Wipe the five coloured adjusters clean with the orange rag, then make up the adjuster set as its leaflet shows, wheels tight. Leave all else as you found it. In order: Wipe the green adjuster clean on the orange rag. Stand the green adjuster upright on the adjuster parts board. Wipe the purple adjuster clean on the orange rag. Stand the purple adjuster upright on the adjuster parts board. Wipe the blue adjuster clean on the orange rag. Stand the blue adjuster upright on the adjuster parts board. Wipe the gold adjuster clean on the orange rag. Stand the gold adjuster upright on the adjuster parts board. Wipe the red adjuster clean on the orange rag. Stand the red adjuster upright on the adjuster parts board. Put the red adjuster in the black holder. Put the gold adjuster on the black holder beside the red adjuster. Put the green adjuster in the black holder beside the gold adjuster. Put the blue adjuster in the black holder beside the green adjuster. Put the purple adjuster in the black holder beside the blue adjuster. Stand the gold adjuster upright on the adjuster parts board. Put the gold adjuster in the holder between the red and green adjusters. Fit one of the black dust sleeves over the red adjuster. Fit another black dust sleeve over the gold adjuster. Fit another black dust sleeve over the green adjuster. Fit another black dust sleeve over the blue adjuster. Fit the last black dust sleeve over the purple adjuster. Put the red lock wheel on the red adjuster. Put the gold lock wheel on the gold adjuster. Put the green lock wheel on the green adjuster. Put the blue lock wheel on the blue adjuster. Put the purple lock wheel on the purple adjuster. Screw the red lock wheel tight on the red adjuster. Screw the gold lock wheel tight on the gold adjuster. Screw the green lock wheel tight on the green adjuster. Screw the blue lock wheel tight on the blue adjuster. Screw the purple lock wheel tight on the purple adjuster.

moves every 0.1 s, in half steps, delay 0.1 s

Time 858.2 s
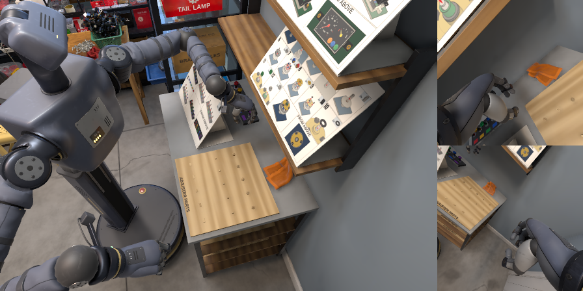C554 R451687290500600501592500539011t517528607i517566608m506543574r490540566l479539560e359666255 L514710432503600500401503486030t515476624i524431626m506431625r490460566l479461559e457664505

L423452506
L437462504500500504500
L458476504
L478486502
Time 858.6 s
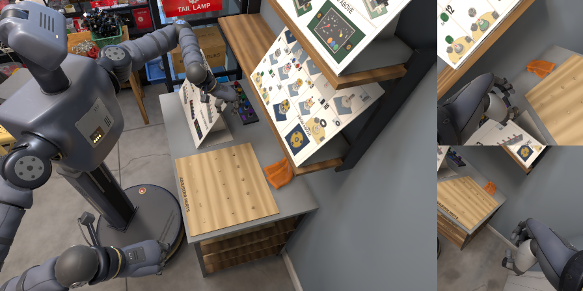C554 R451687290500600501592500539011t517528607i517566608m506543574r490540566l479539560e359666255 L499700433501600500401501487030t515476624i524431626m506431625r490460566l479461559e453660508

L492494499
L498498499
hold
hold
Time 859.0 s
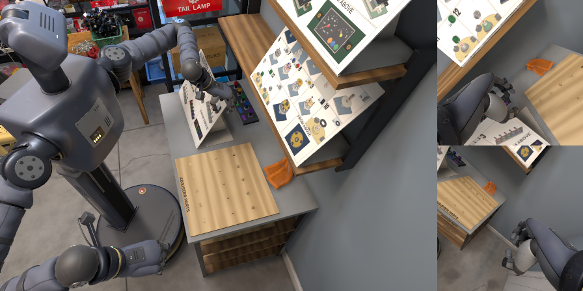C554 R451687290500600501592500538011t517528607i517566608m506543574r490540566l479539560e359666255 L497699433501600500401501487030t515476624i524431626m506431625r490460566l479461559e453660508

hold
hold
hold
hold
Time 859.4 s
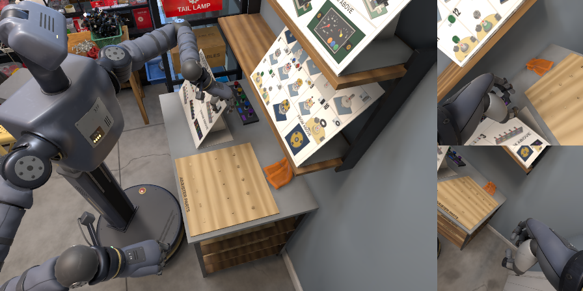C554 R451687290500600500592500538011t517528607i517566608m506543574r490540566l479539560e359666255 L497699433500600500401500487030t515476624i524431626m506431625r490460566l479461559e453660508

hold
hold
hold
hold
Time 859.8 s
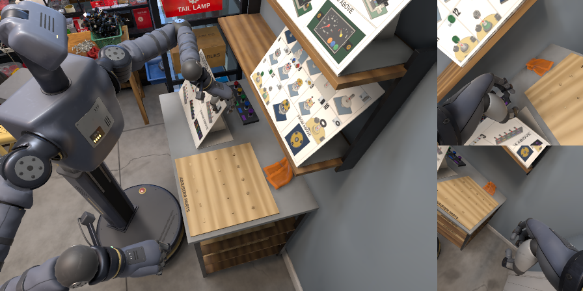C554 R451687290500600500592500538011t517528607i517566608m506543574r490540566l479539560e359666255 L497699433500600500401500487030t515476624i524431626m506431625r490460566l479461559e453660508

done
